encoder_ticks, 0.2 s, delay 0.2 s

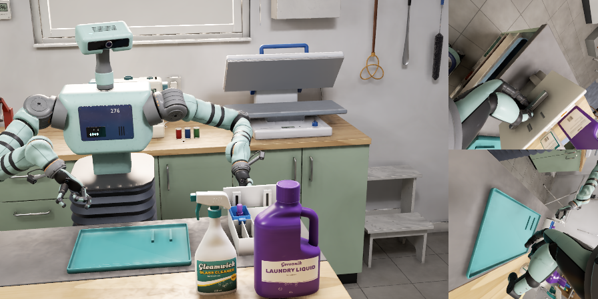R joints 52 39 -33 107 89 -82 -59, 531 -64 138, 76 15 -64, -43 84 -32, 37, tips 12 5 95, 13 73 96, 5 36 62. L joints -33 62 19 126 50 -39 -141, 388 475 85, 100 1 2, -2 -1 100, 4, tips 13 -31 104, 18 -47 105, 3 -47 105. Torso joints 264. Base. Camera 2057 190 750, -95 11 -29, 12 99 -2
2640,2493,1670,3270,3066,1110,1381,37,12,5,95,13,73,96,5,36,62,1668,2756,2261,3486,2615,1599,439,4,13,-31,104,18,-47,105,3,-47,105,264,0,0,2048

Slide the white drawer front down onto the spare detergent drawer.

2640,2493,1670,3270,3066,1110,1381,37,13,6,95,13,73,96,5,36,62,1681,2752,2244,3475,2604,1604,436,0,14,-40,101,17,-40,103,4,-44,104,264,0,0,2048
